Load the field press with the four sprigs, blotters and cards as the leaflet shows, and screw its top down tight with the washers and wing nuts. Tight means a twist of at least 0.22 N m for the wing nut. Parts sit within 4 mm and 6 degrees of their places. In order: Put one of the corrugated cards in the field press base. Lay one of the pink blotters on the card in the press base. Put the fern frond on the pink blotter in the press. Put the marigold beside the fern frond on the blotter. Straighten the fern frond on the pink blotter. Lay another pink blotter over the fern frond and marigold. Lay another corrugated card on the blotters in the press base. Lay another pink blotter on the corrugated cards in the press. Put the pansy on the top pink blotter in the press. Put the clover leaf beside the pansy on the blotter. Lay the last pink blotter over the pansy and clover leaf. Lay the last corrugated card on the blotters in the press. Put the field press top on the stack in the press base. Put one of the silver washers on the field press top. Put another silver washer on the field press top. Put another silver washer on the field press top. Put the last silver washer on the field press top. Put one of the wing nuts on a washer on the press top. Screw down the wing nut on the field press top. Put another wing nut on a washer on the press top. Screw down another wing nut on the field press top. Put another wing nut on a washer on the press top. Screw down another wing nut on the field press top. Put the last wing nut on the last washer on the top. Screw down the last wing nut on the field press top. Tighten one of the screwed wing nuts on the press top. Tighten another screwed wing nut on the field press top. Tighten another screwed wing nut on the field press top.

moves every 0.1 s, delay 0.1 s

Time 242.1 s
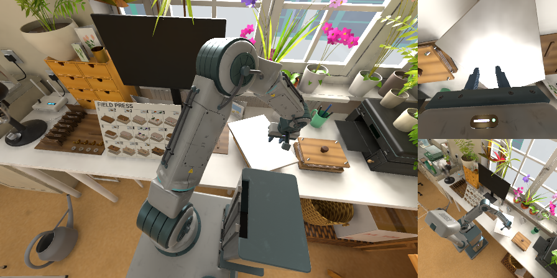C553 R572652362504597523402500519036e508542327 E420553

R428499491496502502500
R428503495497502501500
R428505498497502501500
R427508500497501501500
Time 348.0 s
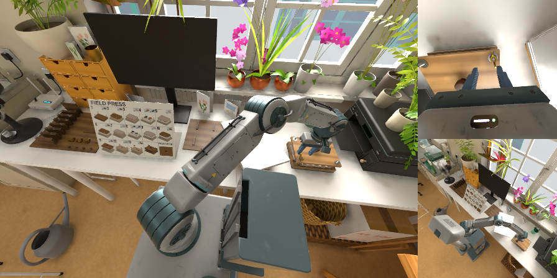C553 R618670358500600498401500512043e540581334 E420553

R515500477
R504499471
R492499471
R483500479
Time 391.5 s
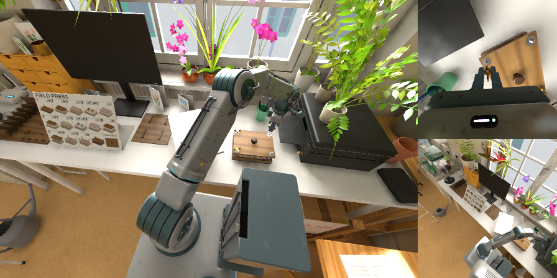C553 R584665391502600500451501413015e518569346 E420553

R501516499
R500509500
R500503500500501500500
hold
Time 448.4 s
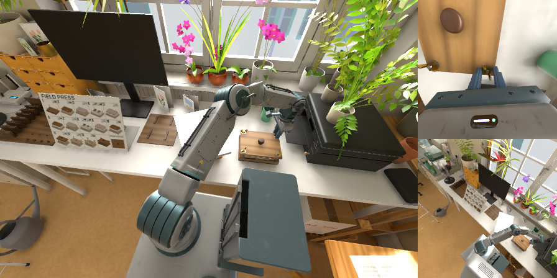C553 R591674391498600499491500600036e519585354 E420553

hold
R499500500500500500500
R500500500
R500500500
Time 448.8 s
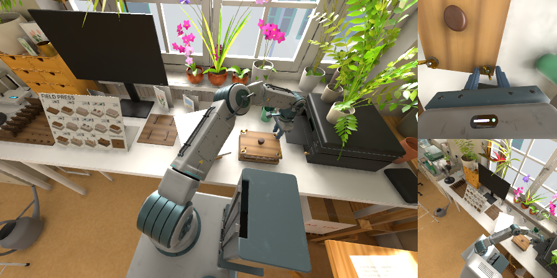C553 R591674391498600499489500599037e518585354 E420553

hold
hold
hold
hold
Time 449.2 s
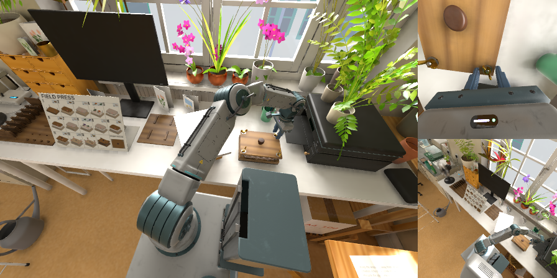C553 R591674391498600499489500599037e519585353 E420553

hold
hold
hold
hold
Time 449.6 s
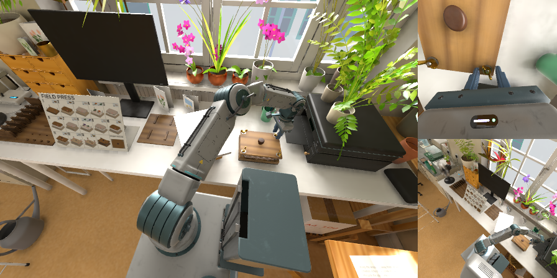C553 R591674391498600499489500599037e519585353 E420553

hold
hold
hold
hold
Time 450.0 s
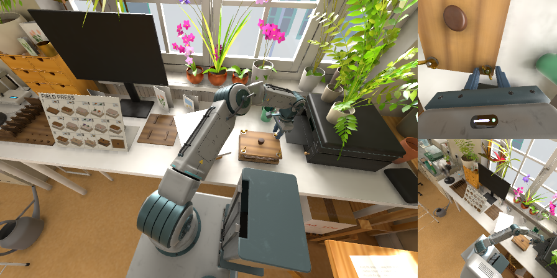C553 R591674391498600499489500599037e519585353 E420553

hold
hold
hold
hold
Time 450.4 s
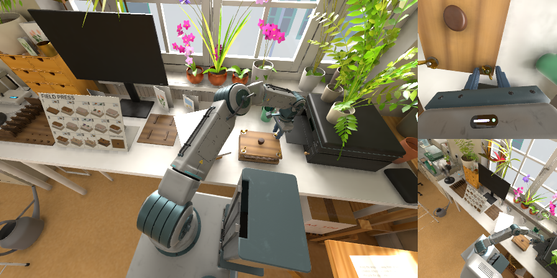C553 R591674391498600499489500599037e519585353 E420553

R500485499500499500500
R498472500500495500503
R489470501500478500500e488479498
R478480502500460500495
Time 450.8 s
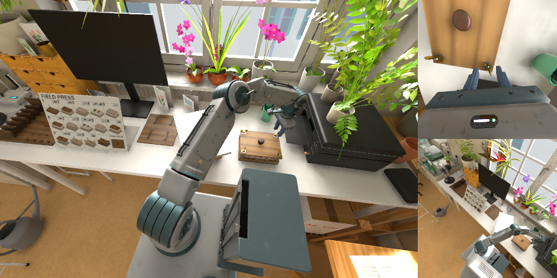C553 R590667391498600499483500599040e518582353 E420553

R471490503500448500500
R469496503500443500500
R469500504499441500500
R468501505499441500500
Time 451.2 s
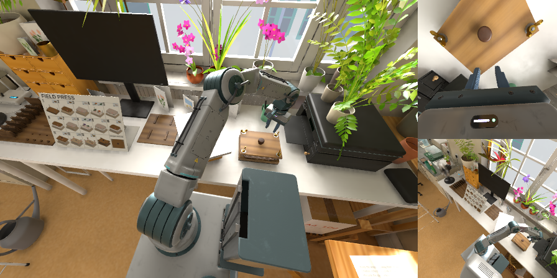C553 R579663391499600499420500561035e511571351 E420553

R468500505500441500500
R468500504500442500500
R469499504500442500500
R469499504500441500500
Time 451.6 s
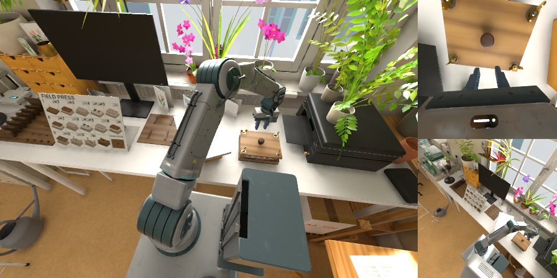C553 R566663393501600498402501481035e507562348 E420553

R470499504500441500500
R469500504499442500500
R471503505499446500500e496490494
R475507504500453500500e498494496
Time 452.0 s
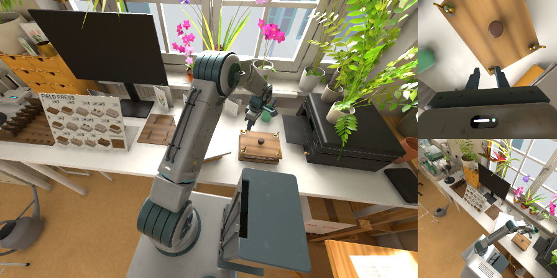C553 R555663395502600499449500414035e505555343 E420553

R484515501500471501500e501501500
R494520499500489501500
R499516499500498500500
hold
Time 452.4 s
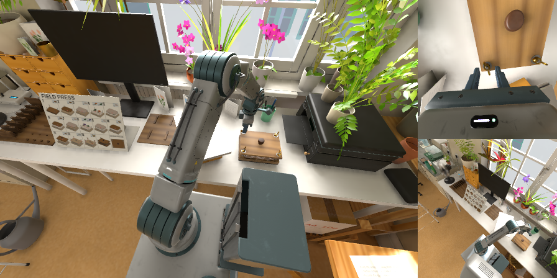C553 R550669395502600500482500402035e505555343 E420553

hold
hold
hold
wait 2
R501507500
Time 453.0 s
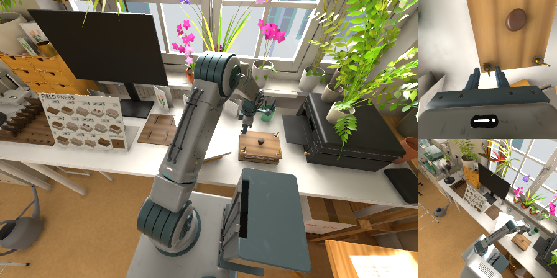C553 R550670395502600500482500402035e505556344 E420553

R502512500
R501511500
hold
hold
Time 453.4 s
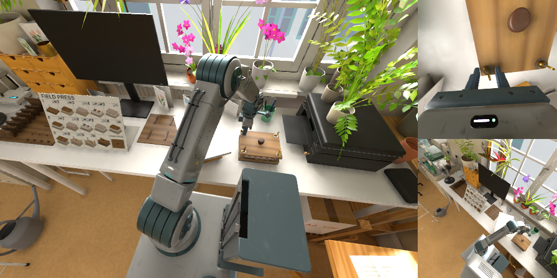C553 R550673395502600500482500402035e506558345 E420553

R500499500500500500466
hold
hold
hold
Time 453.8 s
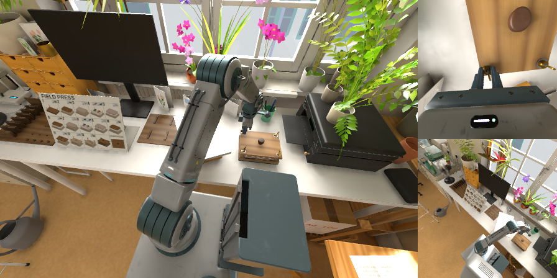C553 R550673396502600500482500402014e506558345 E420553

hold
hold
hold
hold
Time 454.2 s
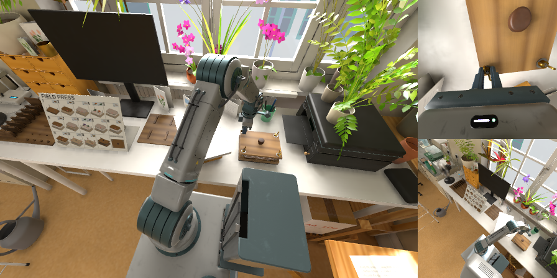C553 R550673396502600500482500402014e506558345 E420553

hold
hold
hold
hold
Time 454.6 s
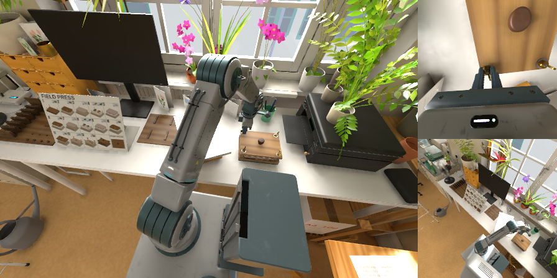C553 R550673396502600500482500402014e506558345 E420553

hold
hold
hold
hold
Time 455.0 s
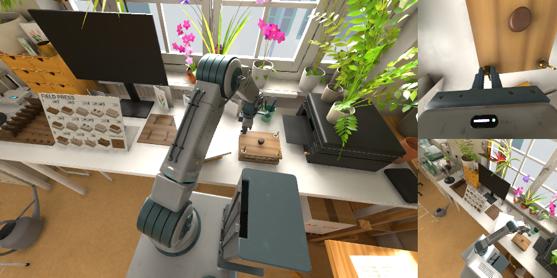C553 R550673396502600500482500402014e506558345 E420553

hold
hold
hold
hold
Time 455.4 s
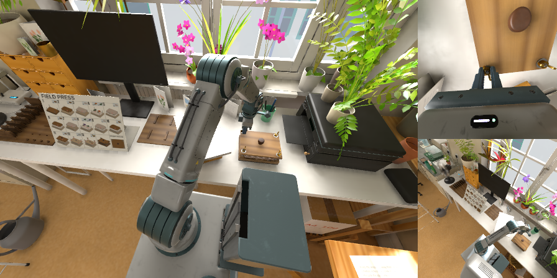C553 R550673396502600500482500402014e506558345 E420553

hold
hold
hold
hold
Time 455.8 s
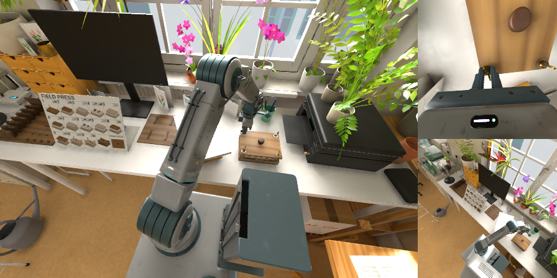C553 R550673396502600500482500402014e506558345 E420553

hold
hold
hold
R500500500500520500500
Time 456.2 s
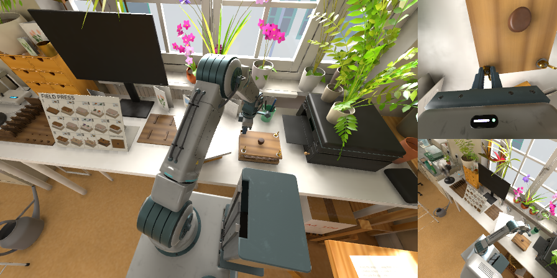C553 R550673396502600500482500402014e506558345 E420553

R500500500500541500500
R500500500500551500500
R500500501500552500500
R500500501500552500500
